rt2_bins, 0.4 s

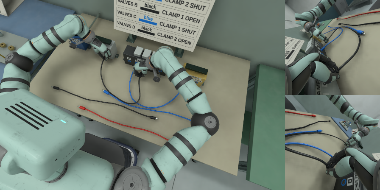R 567 -86 44, -1 0 -100, 1 100 0, 8, tips 11 29 104, 19 49 105, 6 50 105. L 605 133 45, -1 0 -100, -2 100 0, 8, tips 13 -29 104, 21 -49 105, 6 -49 105. Base. Camera 228 -218 687, 35 12 -93, 33 -94 0

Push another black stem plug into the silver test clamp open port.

0 128 128 128 128 128 128 255 128 128 128 128 128 128 128 128 128 133 129 128 128 128 128 255 129 119 122 127 134 125 127 134 125 128 128 128
